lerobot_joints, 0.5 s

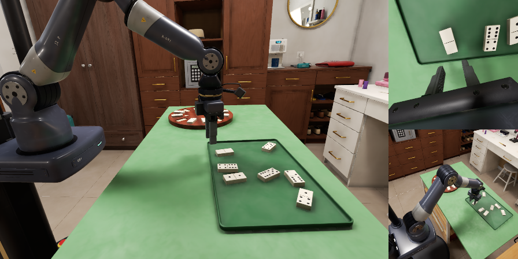R joints -3 48 74 0 58 -12, 579 25 67, 0 0 -100, 25 -97 0, 37. Torso joints 505. Base. Camera 583 -564 316, -9 93 -35, 100 8 -4
{"j1.pos": -2.6, "j2.pos": 48.0, "j3.pos": 74.3, "j4.pos": 0.3, "j5.pos": 57.8, "j6.pos": -12.0, "grip.pos": 34, "t1.pos": 505.0, "forward.pos": 0.0, "left.pos": 0.0, "turn_left.pos": 0.0}

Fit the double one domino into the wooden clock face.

{"j1.pos": 8.8, "j2.pos": 56.3, "j3.pos": 60.6, "j4.pos": 0.4, "j5.pos": 62.6, "j6.pos": -23.9, "grip.pos": 34, "t1.pos": 505.0, "forward.pos": 0.0, "left.pos": -0.1, "turn_left.pos": 0.0}
